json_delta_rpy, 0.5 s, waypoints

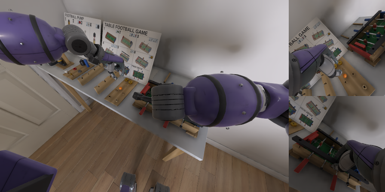R 419 -15 874, 4 0 -100, 96 -28 4, 11, tips 15 34 124, 23 60 126, 6 60 125, -10 43 56. L 527 242 911, 0 0 -100, -86 52 0, 13, tips 15 -27 124, 15 -67 125, 6 -44 74, -10 -40 66. Base. Head 14 52. Camera 179 19 1237, 60 15 -78, 25 -97 0

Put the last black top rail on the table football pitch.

{"right": {"position": {"x": -2.0, "y": -0.5, "z": -9.6}, "rotation": {"roll": 0.1, "pitch": 0.0, "yaw": 0.1}, "grip": 0.00, "thumb": {"thumb_x": 1.8, "thumb_y": 17.1, "thumb_z": -6.4}, "index": {"index_x": -1.4, "index_y": -9.0, "index_z": -2.9}, "middle": {"middle_x": 0.0, "middle_y": -7.5, "middle_z": -3.8}, "ring": {"ring_x": 0.0, "ring_y": -0.8, "ring_z": 0.5}}, "left": {"position": {"x": 0.2, "y": -1.2, "z": 0.3}, "rotation": {"roll": 0.1, "pitch": -0.1, "yaw": -0.1}, "thumb": {"thumb_x": 0.0, "thumb_y": 0.8, "thumb_z": 0.0}, "index": {"index_x": -0.3, "index_y": -0.5, "index_z": -0.1}, "middle": {"middle_x": -0.2, "middle_y": -0.3, "middle_z": -0.6}, "ring": {"ring_x": 0.0, "ring_y": -0.1, "ring_z": -0.8}}, "base": {"forward": 0.0, "left": 0.2, "turn_left": 0.0}, "head": {"pan": -0.5, "tilt": -0.4}}
